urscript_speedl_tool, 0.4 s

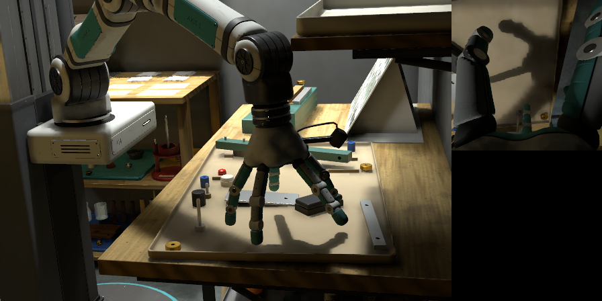R 71 387 926, 9 99 -6, -93 6 -37, 158, tips 0 -90 146, 113 -37 129, 53 72 146, -53 73 147, -113 -37 129. Base. Camera 438, -2 29 96, 100 6 0

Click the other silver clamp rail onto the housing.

speedl(in_tool([0.005, -0.060, -0.017, 0.17, 0.16, -1.29]), a=5)
rq_move(35)
set_thumb([0.000, 0.033, 0.000])
set_index([0.000, 0.000, 0.000])
set_middle([-0.020, -0.027, 0.001])
set_ring([0.021, -0.027, 0.001])
set_little([0.000, 0.000, 0.000])
set_base([0.000, 0.000, 0.000])
